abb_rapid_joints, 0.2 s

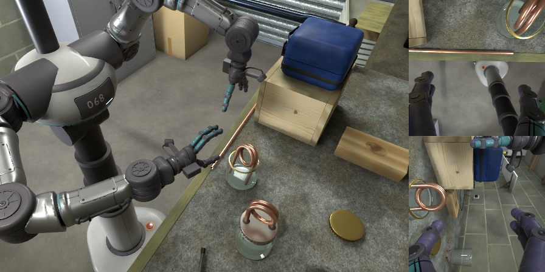R joints 79 33 96 93 -16 -9 -88, 431 42 187, 38 93 -2, -8 5 100, 70, tips 0 -41 96, 8 40 97, -8 40 97. L joints 147 -3 -10 81 9 -67 80, 384 209 184, 0 0 -100, 0 -100 0, 83, tips 0 50 96, 8 -49 97, -8 -49 97. Torso joints 421. Camera 630 -330 652, -36 59 -72, 84 55 2
T_ROB_R: MoveAbsJ [78.8,33.2,95.7,92.9,-16.4,-8.7,-88.2], vmax, fine, tool0;
T_ROB_R: g_MoveTo 69.9;
T_ROB_R: Set_thumb [0.0,-41.0,96.0];
T_ROB_R: Set_index [7.6,40.2,96.7];
T_ROB_R: Set_middle [-7.6,40.2,96.9];
T_ROB_L: MoveAbsJ [146.6,-3.3,-10.3,80.8,9.1,-66.9,79.6], vmax, fine, tool0;
T_ROB_L: g_MoveTo 83.2;
T_ROB_L: Set_thumb [0.0,50.0,96.0];
T_ROB_L: Set_index [7.6,-49.4,96.7];
T_ROB_L: Set_middle [-7.6,-49.4,96.7];
Set_torso [421.4];

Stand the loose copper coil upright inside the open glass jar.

T_ROB_R: MoveAbsJ [80.7,35.1,95.0,94.8,-15.9,-8.5,-87.0], vmax, fine, tool0;
T_ROB_R: Set_thumb [0.0,-41.6,95.9];
T_ROB_R: Set_index [7.6,40.6,96.6];
T_ROB_R: Set_middle [-7.6,40.7,96.8];
